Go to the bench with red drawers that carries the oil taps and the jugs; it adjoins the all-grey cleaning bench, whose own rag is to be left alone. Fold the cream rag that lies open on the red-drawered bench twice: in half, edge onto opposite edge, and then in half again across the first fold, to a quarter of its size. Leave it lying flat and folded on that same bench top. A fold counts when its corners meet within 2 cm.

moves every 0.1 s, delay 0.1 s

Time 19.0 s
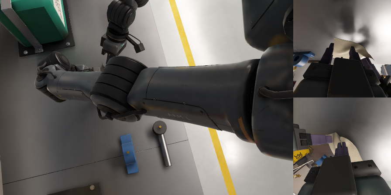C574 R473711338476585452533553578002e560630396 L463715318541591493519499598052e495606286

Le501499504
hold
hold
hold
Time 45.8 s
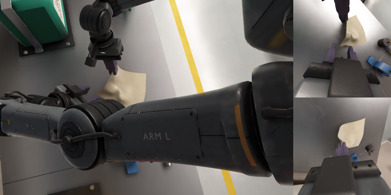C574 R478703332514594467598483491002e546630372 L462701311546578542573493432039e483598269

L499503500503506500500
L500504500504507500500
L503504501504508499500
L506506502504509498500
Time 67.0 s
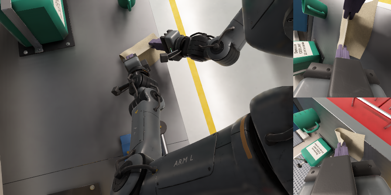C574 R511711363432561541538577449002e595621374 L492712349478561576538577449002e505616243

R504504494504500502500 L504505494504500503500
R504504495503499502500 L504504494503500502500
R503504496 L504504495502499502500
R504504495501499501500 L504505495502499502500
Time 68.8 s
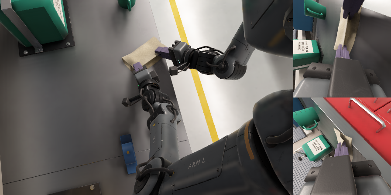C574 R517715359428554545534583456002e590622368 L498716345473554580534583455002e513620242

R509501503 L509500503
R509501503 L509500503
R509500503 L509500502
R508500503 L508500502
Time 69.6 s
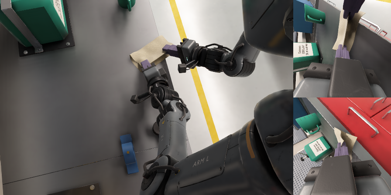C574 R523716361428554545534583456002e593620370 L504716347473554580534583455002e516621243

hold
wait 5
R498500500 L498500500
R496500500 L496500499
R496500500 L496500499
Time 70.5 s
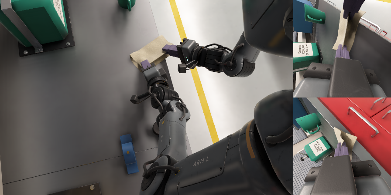C574 R523716361428554545534583456002e593620369 L504716347473554580534583456002e515621243

R497500499 L497500499
Re494503504 L498500500
R499500500e492505508
R500500501500500500511e493505507 L500500500501500500511
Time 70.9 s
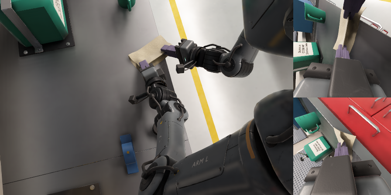C574 R522716361428554545535583456002e592621370 L503716346473554580534583455002e515621243

hold
R501499499
Re504498497 L500499499
L501498499
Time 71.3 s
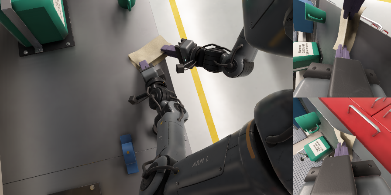C574 R522715361428554545535583456011e591622372 L502716346472553580534583456013e515621242

R501499498 L502499498
R501498498 L502499499
R503499496 L503499497
R505500493 L505499495
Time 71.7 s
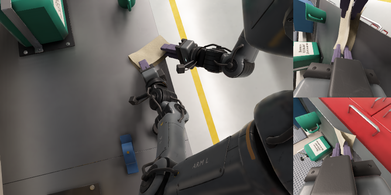C574 R522715360428554545534583456013e591621371 L503715346472553580534583456013e515621241

R506499491 L507499492
R507498490 L507498490
R508496490 L507496489
R508494491e500499498 L508495490e498496491
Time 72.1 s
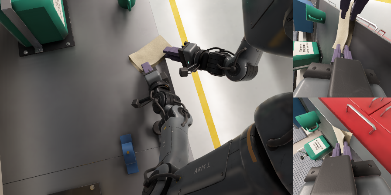C574 R525714356428554545535583456013e592620367 L506714342472553580534583456013e516620237

R507492492e501500501 L507493492
R504491495 L504491495
R503494496 L503494496
hold
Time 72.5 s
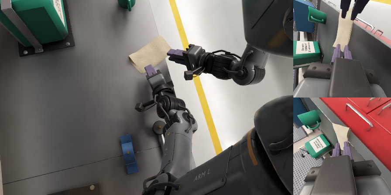C574 R528711353428554545535583456013e593620368 L509711338472553580534583456013e515618234

hold
hold
hold
R504500504500495500503e509497510 L496499504497497501497
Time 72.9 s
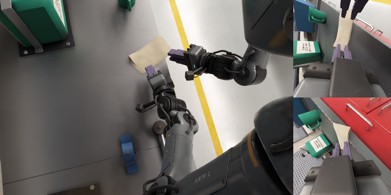C574 R528711353428554545535583456013e593620368 L509711338473553580534583456013e515618234

R508500509500491501507e517495520 L491499509494494501504
R511500513501489501500e519494524 L491499512494494501500
R509500510500489501506e517494525 L491499510494494501490
R508500508500488501500e513494527 L490499508494494501500
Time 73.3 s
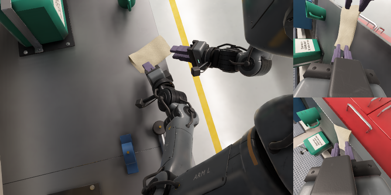C574 R531711356423553535539583461023e601617377 L505711342466559573536580453011e515619237

R507500509500488502504 L491499509495495501503
R506500510500488502500 L491499509496496501500
R505500508501487502503 L491499507496496501500
R504500509501487502500 L492500507496496501500
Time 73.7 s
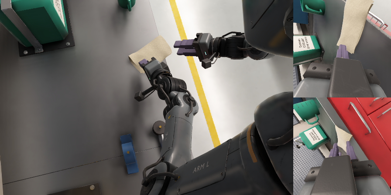C574 R534711360416551520544585469030e603616390 L501710346460563566539577450000e515620241

R503500508501487503504 L493500507496496501495
R501500509501486503500 L493500508497497501500
R500501508501486503504 L493500506498498501500
R499502509501487504500 L493500506
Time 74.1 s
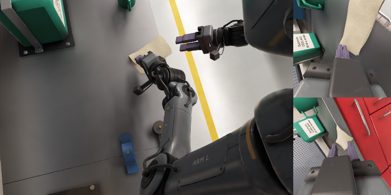C574 R535711364412547503545587480038e602615402 L498710349455566560540575448000e515622245

R498504509501487504503 L494500506499499500500
R498505509501486505500 L493501506
R499506510501486505503 L494501507
R498507509501487505500 L495502506
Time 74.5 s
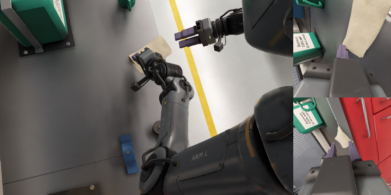C574 R535713368410540485542590491044e598615410 L495711352454567559541575447000e515622248

R498507509501488505500 L494502506
R498508507501487505500 L494503505
R499507505501487506500 L496504506
R499506503501488506500 L497504504
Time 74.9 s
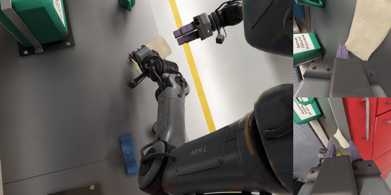C574 R534716372412533468535594500044e592618412 L493712354454567559541575447000e515622251

R499506501501489505500 L498504502
R498506499501489506500 L498505501
R498505499500489506500e484511487 L499505501
R497504499500490506500e484511487 L500506500
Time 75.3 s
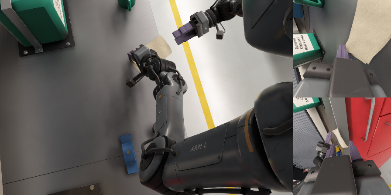C574 R534718372416526453526596507044e586622408 L491714355454567559541575447000e515623253

R495504499501491506500e485510487 L501507499
R494504499501491506500 L501508499
R494504499500492505500 L500509499
R496502499500496503500
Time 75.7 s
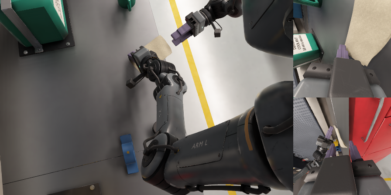C574 R532720372421519441515598511044e579626402 L492717355455567559541575447000e517624255

R499501500 L500501500
hold
hold
R495500496
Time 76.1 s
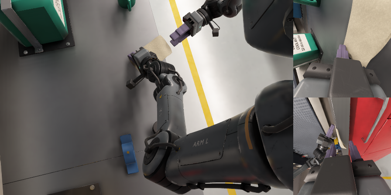C574 R531721372422517439513598511044e578626402 L492718355454566559540575447000e517624255

R491500492
R490499491
R491499493
R492499494
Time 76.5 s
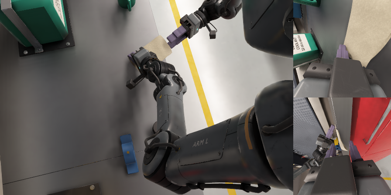C574 R528720369422517440513598511044e577626402 L492718355454566559540575447000e517624255

R493499494
R494498495
R494498496
hold
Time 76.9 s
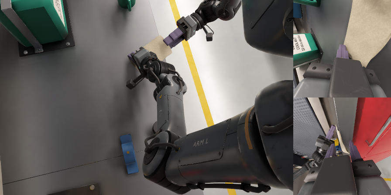C574 R524720366422517440514598511044e576626404 L492718355454566559540575447000e517624255

R499499499
hold
R500500500500499500460
R500500499500499500460
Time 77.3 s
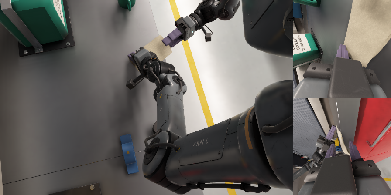C574 R524719366422517439514598511044e576626405 L492718355454566559540575447000e517624255

R500500500500500500460
hold
hold
R500500500500500500470
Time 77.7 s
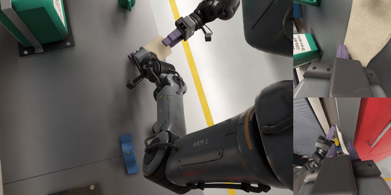C574 R523719366423517439513598511023e576626405 L492718355454566559540575447000e517624255

hold
hold
hold
hold
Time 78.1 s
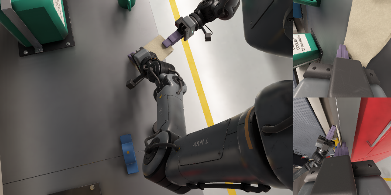C574 R523719366423517439513598511003e576626405 L492718355454566559540575447000e517624255

hold
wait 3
R498499500504500495500
R498498500508500489500
R500497502510500487500
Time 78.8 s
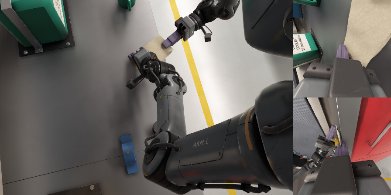C574 R523719365424524440519597515003e575623416 L492718355454566559541575447000e517624255

R501497500510500487500
R502497498510500487500
R500497499510500487500
R499497499509499487500
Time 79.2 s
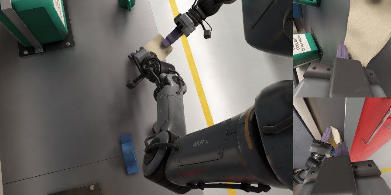C574 R523718365430547446537588529003e570614434 L492718355454566559540575447000e517624255

R499497498509499487500
R499496498510500487500
R498495498510500487500
R497495498510500488500
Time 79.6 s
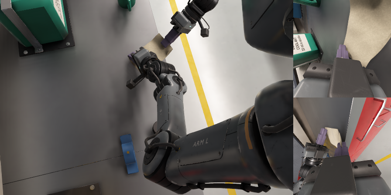C574 R523716365442567454553574541003e565609442 L492718355454566559540575447000e517624255

R496495498509500488500
R497495497509500488500
R497495498509500488500
R497495497509500488500
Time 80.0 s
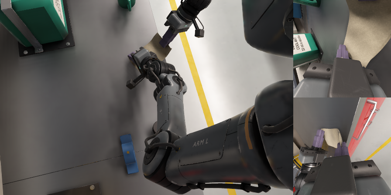C574 R521713364456583465565556551003e561606445 L492718355454566559540575447000e517624255

R495495497508500489500
R495495496508500490500
R496495496507500491500
R498497497504500494500
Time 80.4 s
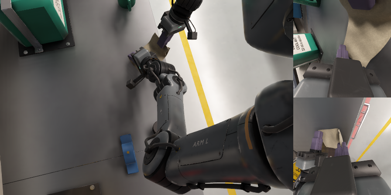C574 R519711362470592476573538557003e557607445 L492718355454566559540575447000e517624255

hold
hold
hold
L501495498
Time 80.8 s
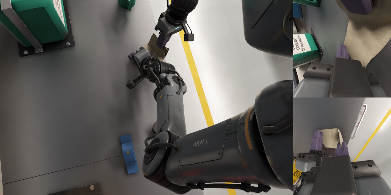C574 R519711362473594478574535558003e556607444 L492718355454566559541575447000e517624255

R500500501501500499500 L502489495
L506485488
R499499500501500499500 L512484481e496493477
R500499499502500498500 L519486473e499493473
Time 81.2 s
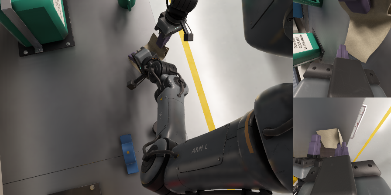C574 R519711362474594479574533558003e556607444 L494713351455567559541575447000e515622247

R499499499502500497500 L523487469e503494470
R499499498503500496500 L526488467
R499499499504500494500 L526490467
R497499498506500492500 L527492468
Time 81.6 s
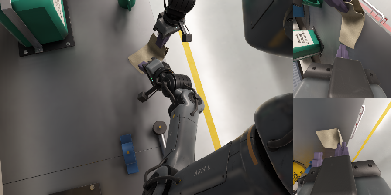C574 R518710362479596483576527559003e555609443 L504707337455567559541574447000e518619233

R496498498507500491500 L527494471
R496497497508500490500 L524495479
R496498497508500489500 L520496488
R495499497508500489500e513525462 L517497494
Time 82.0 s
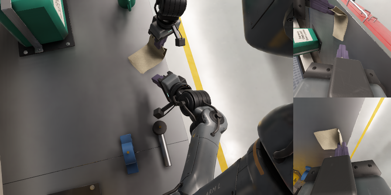C574 R517709360492599493578510561003e554615435 L516704326455567559541574447000e523618226

R496499497508500490500e521527453 L516498498
R497500497508500490500e521526446 L516498499
R495500497508500491500e519524439 L514498500
R495500495508500491500e516519435 L511498500
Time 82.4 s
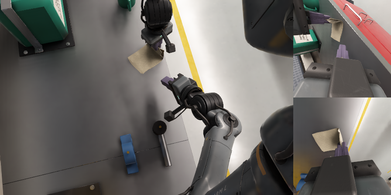C574 R514708359507600504579492561003e562626412 L523703325455567559541575447000e526619226

R496500495508500490500e510513436 L511498500
R496500495508500490500e503507446 L510499501e512502499
R495500495507500491500e497504459 L509500502e514503498
R495501495507500492500e491503470 L508500502
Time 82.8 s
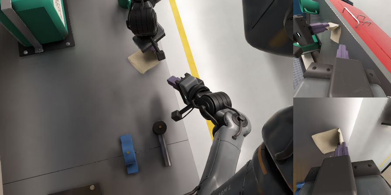C574 R512708357521597515576474559003e564630389 L527702325455567559541575447000e531620226

R494501494506500493500e487502477 L506500502
R493501494505500493500e484501482 L505500502
R493502495505500493500e482500485 L506500503
R494503494505500494500e480500487 L505500503
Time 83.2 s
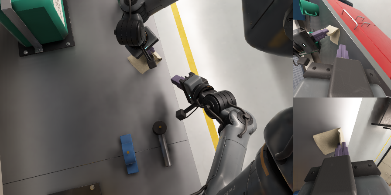C574 R509709355532592523572461557003e557631380 L530702326455567559541575447000e533621227

R493503494505500494500 L504500503
R492503494505500494500 L503500503
R493504494504500495500 L502500503
R496502497 L501500502
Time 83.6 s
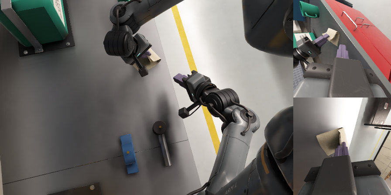C574 R506711352540587530568450553003e548630375 L532702328454567559541575447000e533622228

hold
L500500501
hold
hold
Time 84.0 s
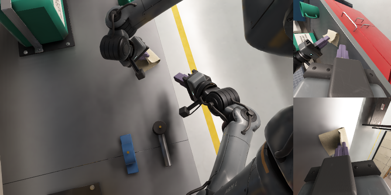C574 R505711352541586531568449553003e547630375 L532702328455567559541575447000e534622228

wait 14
R497503497501500498500
R494505495502500497500
R492504494502500497500
R494504495502500497500
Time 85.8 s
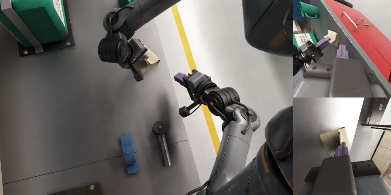C574 R503712350544584532566446552003e541629374 L532702328454567559541575447000e534622228

R495505496502500498500
R495504496502500498500
R496504497502500498500
R496505496502500498500
